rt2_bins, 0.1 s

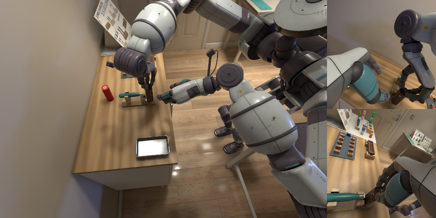R 788 -104 1013, -1 2 -100, -65 -76 -1, 15, tips 22 40 153, 34 74 154, 9 76 154. L 728 24 1077, 35 -68 -64, -89 -46 0, 36, tips 22 -20 154, 21 -97 155, 8 -55 93. Base. Camera 856 422 1556, -15 -55 -82, -96 29 -2

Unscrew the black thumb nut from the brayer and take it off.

0 128 128 128 128 127 170 254 128 128 128 128 128 128 128 128 128 128 128 128 128 128 128 178 128 128 128 128 128 128 128 128 128 128 128 128
